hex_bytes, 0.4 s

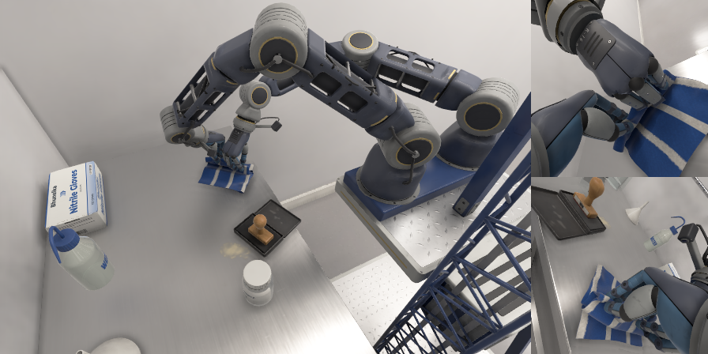R -94 607 638, 0 100 0, -61 0 -79, 0, tips 13 26 105, 21 38 104, 4 40 106, -10 37 101. L -158 602 675, 0 100 1, -49 1 -87, 0, tips 14 -31 104, 18 -44 106, 3 -42 105, -11 -38 102. Camera 646, -2 71 70, 100 2 0

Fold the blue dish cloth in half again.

83394285A800800800FFF8008008008008008008008008008008008007FF954867800800800FFF800800800800800800800800800800800800
